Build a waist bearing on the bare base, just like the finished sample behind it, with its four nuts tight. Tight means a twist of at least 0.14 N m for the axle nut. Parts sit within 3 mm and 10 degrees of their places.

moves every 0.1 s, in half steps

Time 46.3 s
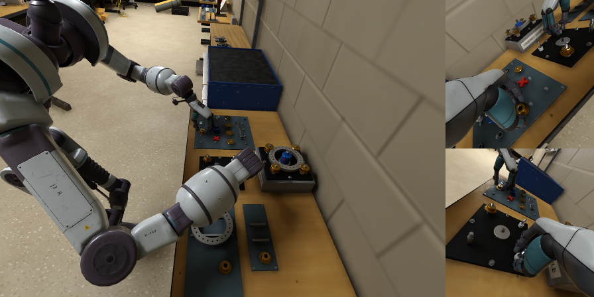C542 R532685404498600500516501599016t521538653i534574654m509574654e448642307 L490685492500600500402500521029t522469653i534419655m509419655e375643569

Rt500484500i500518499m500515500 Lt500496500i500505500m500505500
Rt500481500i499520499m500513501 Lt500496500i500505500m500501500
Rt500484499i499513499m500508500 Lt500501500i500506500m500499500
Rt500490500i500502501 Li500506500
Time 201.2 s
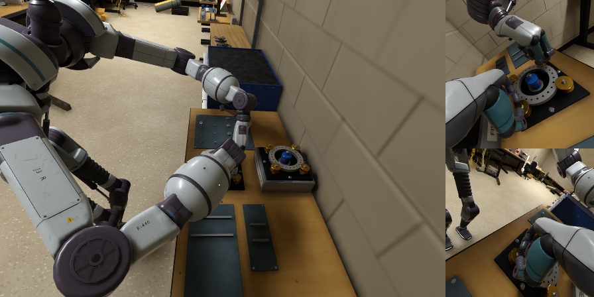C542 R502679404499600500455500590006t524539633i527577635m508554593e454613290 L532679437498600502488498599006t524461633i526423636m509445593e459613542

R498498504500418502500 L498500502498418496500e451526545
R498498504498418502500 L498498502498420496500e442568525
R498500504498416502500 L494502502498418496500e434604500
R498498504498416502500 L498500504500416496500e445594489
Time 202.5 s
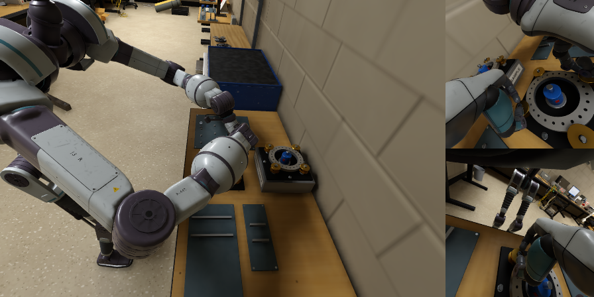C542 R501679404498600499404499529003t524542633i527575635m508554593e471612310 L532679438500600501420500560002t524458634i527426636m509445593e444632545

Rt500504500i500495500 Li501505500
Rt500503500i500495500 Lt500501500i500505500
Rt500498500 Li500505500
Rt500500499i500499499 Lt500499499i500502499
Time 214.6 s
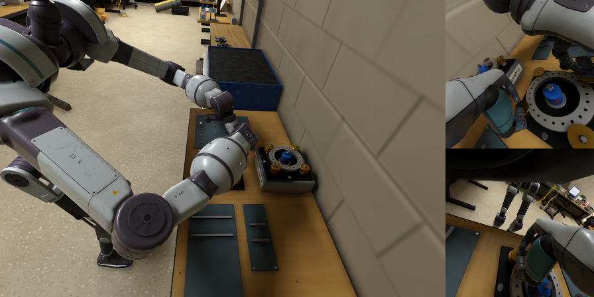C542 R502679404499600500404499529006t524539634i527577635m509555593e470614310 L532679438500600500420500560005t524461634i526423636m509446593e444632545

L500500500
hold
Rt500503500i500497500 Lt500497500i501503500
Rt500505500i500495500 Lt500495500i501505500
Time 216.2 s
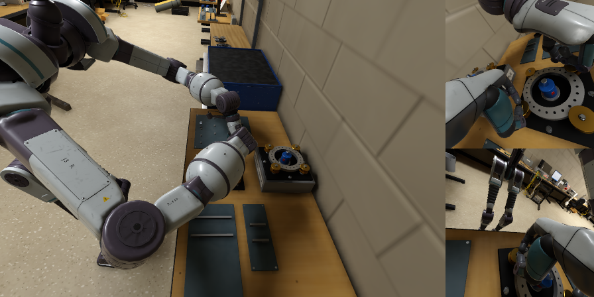C542 R502679405499600498419500558000t525544633i528571636m509554586e466615305 L532679437500600501443499582000t523458633i528430635m509446585e446628546

R502504498502582500500 L500502492498582500500t501493498m500500496e554420499
R502504498502582500500m500500496 L502500496498582502500t502492497i500505498m500500496e551444481
R502504498502582498500 L500502496500582502500t502490496i501506497
R502504498502586498500m500500496 L500502494500586502500t502490496i501507497m500499498
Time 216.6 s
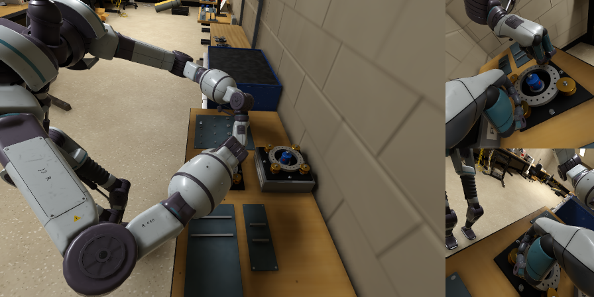C542 R503679404499600498464501593000t525543633i528570635m509554581e456615293 L532679437501600501497499600000t524458634i527430635m509446580e456617543

R500504498502588498500e442492438 L500502494500588502500m500499498
R500504498502588498500 L498502494500588502500
R500504498502584498500m500502499e440518460 L498502494500584502500m500499499e555484423
R500504498504580498500 L498502496502582502500
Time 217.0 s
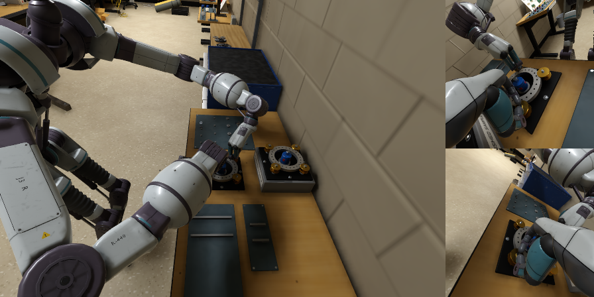C542 R503679403498600498524502597000t524543633i528570635m509555579e445615283 L532679436501600500555500584000t524458634i527431635m509444579e466616529

R498504498502580498500 L498502496502580502500
R498504500502580498500 L496502496502580502500
R498504500500580498500 L496502496502578500500e540476428
R498504500500580498500 L496504498502580500500
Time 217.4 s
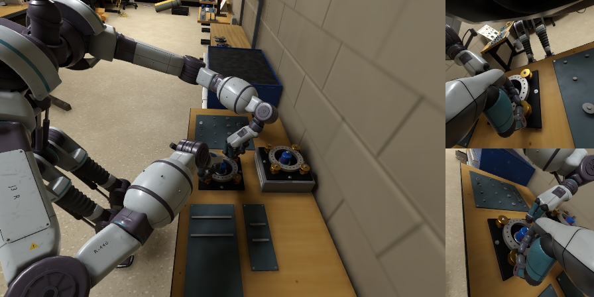C542 R503679402498600499572502570000t524543633i528570635m509556579e437621280 L531679436500600500591500542000t525458634i527431635m509444579e474613515

R498504500500588498500 L496504498504588500500
R498504500498598498500 L496504500504598500500e532470432
R498504502498604498500 L496504500502606500500
R498504502498608498500 L496504502502608500500e523464457
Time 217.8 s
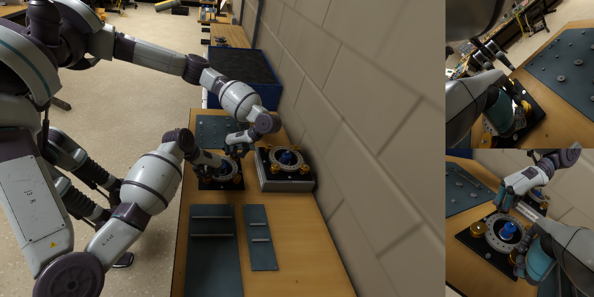C542 R502679401498600501600502508000t524543633i528569635m509556579e436635289 L530679436500600499596500474000t525458634i527431635m509444579e480607503

R498504502496598498500e532572594 L496504502502596500500
R500502502496560498500 L498504500504558500500
L498504500502522502500
R504504502496504500500
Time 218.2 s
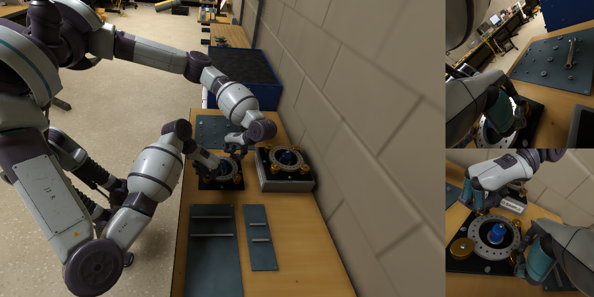C542 R501679402499600501596501473000t523543634i528570636m509556579e439645301 L530679436500600500581500442000t525458634i527431635m509444579e482602500

hold
hold
R504502502498496500500t502507497i500496498 L500502498500496500500t500493497i501504498e502492498
R502502502500492500500t500502499i500499499 L500502498500492500500t500498499i500501499e504488498
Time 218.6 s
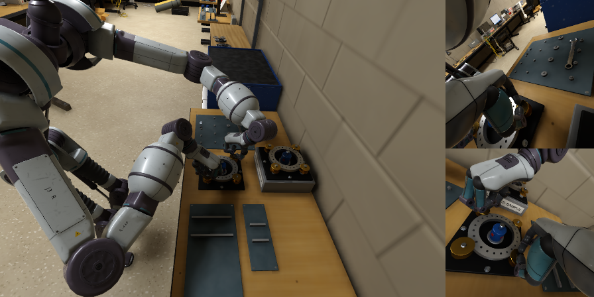C542 R501679402499600499597501474000t523543634i527570636m509556579e440645301 L530679436500600500582501443000t525458634i527431635m509444579e483602499

R502502502500484500500t500499500i500501500 L502502498500486500500t500501500i500499500e502494500
R502502502500474502500 L502502498500474500500
R502502500500450502500t500498500i500501500e491456449 L504502496500450500500t500502500i500499500
R502502500500424500500t500498500i500502500 L506502498500424500500t500502500i500499500
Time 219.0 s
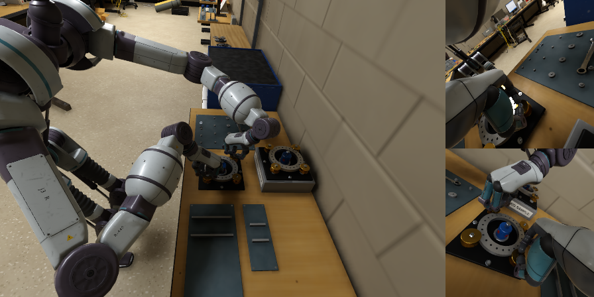C542 R502679402498600498600502500002t523541633i528571635m509556579e439640296 L530679436500600501594500467002t525459634i527429636m509444579e482603500

R504500500502406500500t500495500i500504500 L506500498500406500500t500505500i499496500e482526535
R502502500504398502500t501495500i500504500 L504502498500398500500t500504500i499496499
R504498500504402502500t501497500i500504500m500500501 L506500500498402500500t500502500i499496500m500500501
R502500502504412502500t501501500i499503500m500499506 L504502504498412500500t500499500i500497500m500501506e470526570
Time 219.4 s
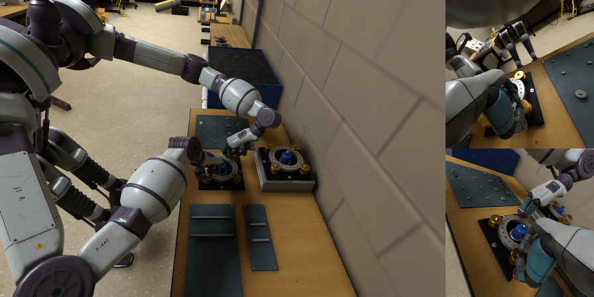C542 R502680402499600497577503564009t523537633i528575635m509556579e437625282 L531680435500600502594500534008t525462634i526424635m509444579e478609509

R504498504506420502500m500500507 L504500504498420500500m500500507
R502500502506422502500t500503500m500500507e523448487 L504500502496422500500i500499500m500500507
R502498500504422502500m500500507 L504500502496422498500m500500507
R502498502502424502500m500499506 L504500504498424498500m500501506e455514577
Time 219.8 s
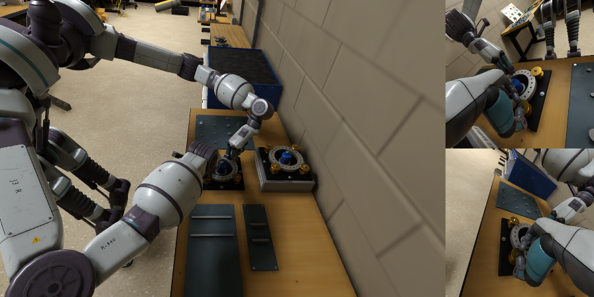C542 R503679403500600498532502595006t524540633i527577635m509555589e442615280 L532680436500600502562498579006t525461634i526423635m509445588e471612523

R502500504502422502500m500499505 L502500504498424500500t499499500m499501505
R500500504502418502500t501500500 L502500504496418498500
R500500504502412504500 L502500504496412498500m500500502e445506581
R498500506500412504500 L500500506498412498500m500500501
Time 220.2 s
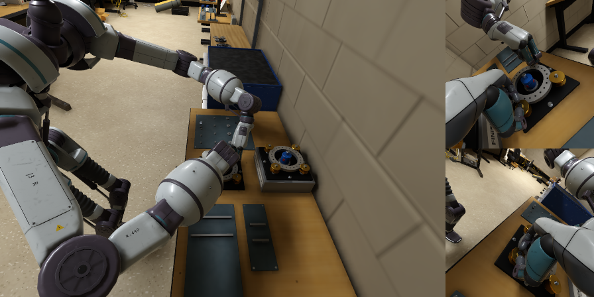C542 R503680404500600500474500597006t524540633i527577635m509554592e450614286 L533680437499600502507498600005t524460634i526423635m508446592e462614538

R500498506500414502500 L500500506498416498500
R498500504500416502500 L498502504496418498500e451518551
R498500502498418502500 L498500502496420496500e442556531
R498500502498418502500 L496500502498418496500e436594506
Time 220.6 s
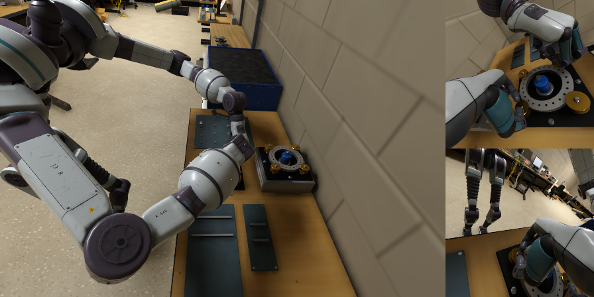C542 R502680404500600501425499566006t524540633i527577635m509555592e461615299 L532680437499600501452499587005t524460634i526423635m508446593e452618547

R498498504498416502500 L498500504500416496500e441600488
R496500504496424502500 L498500504500426496500
R498500502496454502500 L500498502500456496500
hold
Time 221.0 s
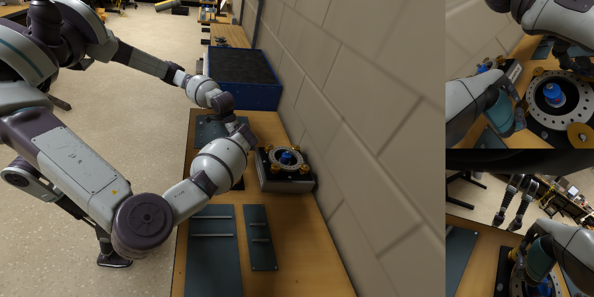C542 R502679405499600500404499530006t524540633i527577635m509555592e470614310 L532680438499600500420500560005t524460634i526423635m508446593e443632545

R500500498 L500500498502496498500
L500500498
hold
Rt500502500i500497500 Lt500498499i500502500
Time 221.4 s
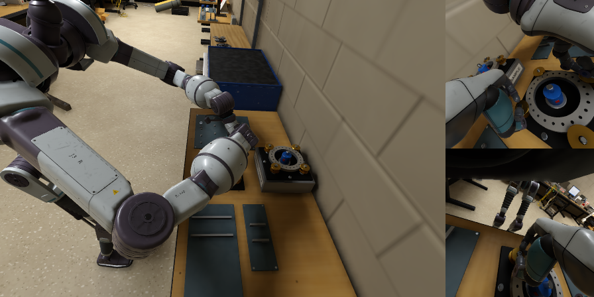C542 R502679404499600499404499529006t524540633i527577635m509555592e470614311 L532680438500600501420500559005t524460634i526423635m508446593e443633545

Rt500505500i501495500 Lt500495499i500505500
Lt500495500
Rt500504500i501495500 Lt500496500i500505500
Rt500503500i499500500 Lt500502500i500505500
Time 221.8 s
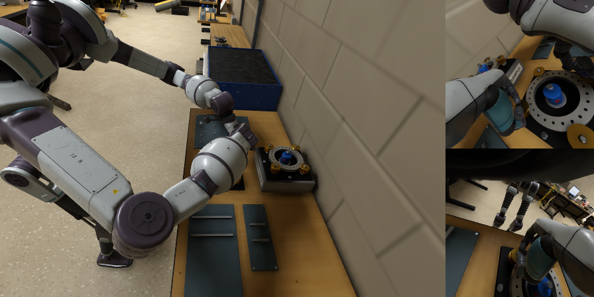C542 R502679405499600499404499529000t525544633i527572636m509555592e470614311 L532679438500600501420500559000t524457634i527428636m508446593e443633545

Rt499503500 Li500505500
Rt500501499i500497499 Lt500500499i500501499
Rt500501498i501495498m500500498 Lt501496499i501502498m500500498
Ri501494498m500500496 Lm500500497
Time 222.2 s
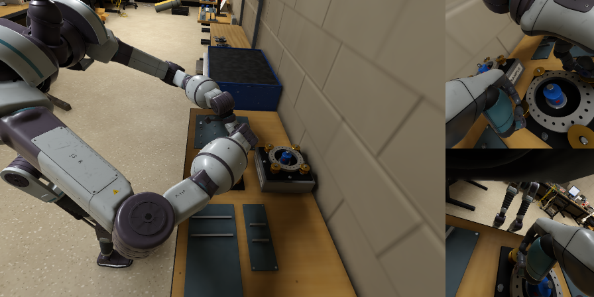C542 R502679405498600499404499529000t524545633i527572636m509555591e470614311 L532679438500600501420500559000t524458633i527430635m508446592e443633545

Rt500502499 Lt501495499i501503499m500500496
R502500500500510500500m500500496 L500502498500510500500m500500496
R502502500500538500500t501504499i501495498m500500497 L500502496500540500500i500504498m500500496
R502502500500566498500t501504498i501494497m500500496e461502446 L502502494500570500500t501495498i500505498m500500496
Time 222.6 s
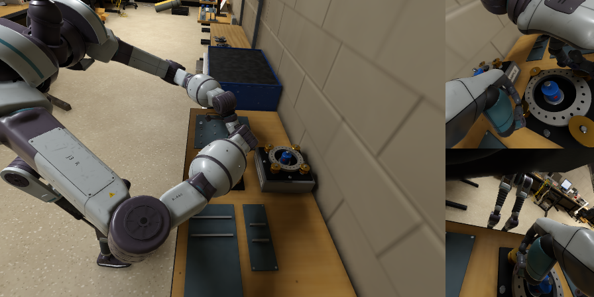C542 R502679405499600499411499545000t524544633i527571636m509555586e468615309 L532679438500600501431499573000t524457633i527430635m508446587e444631546

R502502498500582498500t501505497m500500497 L503504490500582500500e548428505
R502502498502584500500t501506497i501494497m500500497 L500502492500582502500t501493497i501506498m500500497e558418497
R502502496502582500500m500500497 L500502494500582502500e553446479
R502502496502582500500t501508496i501494497 L500502494498582502500t502491496i501506497m500499497
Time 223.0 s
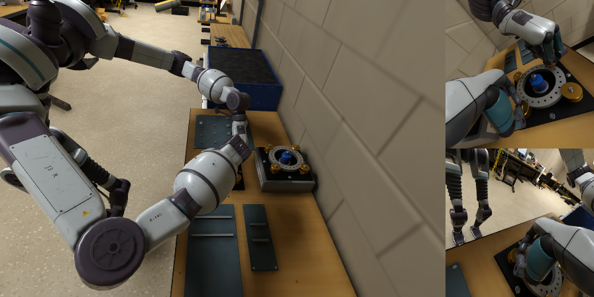C542 R503679404499600498450501587000t524543633i527570635m509555583e459615296 L532680437501600501483499599000t523458634i527431635m508445583e454618545

R500504496502586498500t501509496m500501497 L498502494498586502500
R500504496502588498500 L498502494500588502500t502490496m500499497
R500504496502588498500 L498502494500588502500e555488425
R498502498504584498500e442514458 L498502494502584502500
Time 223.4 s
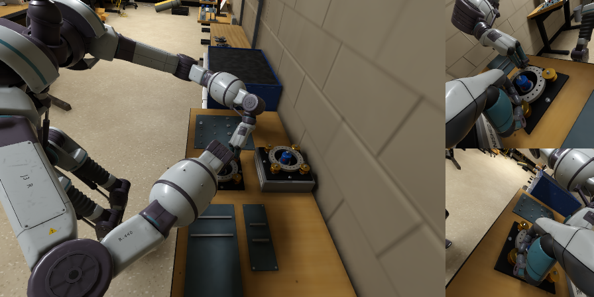C542 R503679403498600498510502599000t524543633i527570635m509556580e448614284 L532680436500600500542500591000t524458634i527431635m508444580e463617533

R498502498502580498500m500500499 L496502496502582500500
R498504500502578498500e453532481 L496502496502580500500m500500499
R498504500500578498500 L496502496502580502500
R498502500500580498500 L496502498502580502500
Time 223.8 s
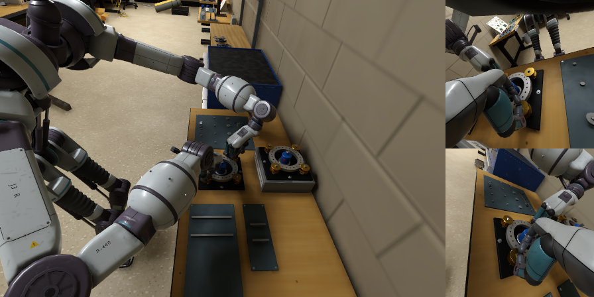C542 R503679402498600499561502579000t524543633i527570635m509556579e439619280 L531679436500600500584500554000t524458634i527431635m508444579e472614518

R498502502500580498500 L496504498502580500500e536474430
R496504502500588498500 L496504498502588500500
R496504502498598498500 L494504500504598500500
R498502502498606498500 L494504502504606500500e530468442
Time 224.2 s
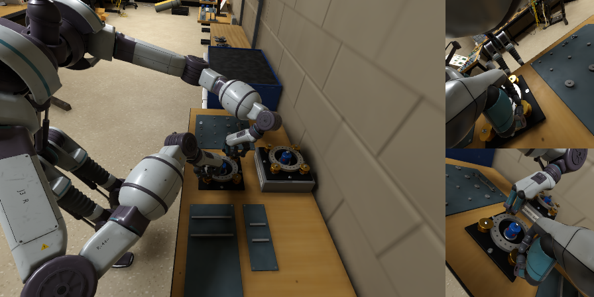C542 R502679402497600500596503527000t523543633i527570635m509556579e435631285 L530679436500600500600500492000t524458634i527431635m509444579e479609505

R498502502498608498500e522592595 L496504502502608500500
R498502502496598498500i501493497m500500499e535568592 L496502504502596500500
R500502504496560498500 L498502502502558500500
L498502500504522500500
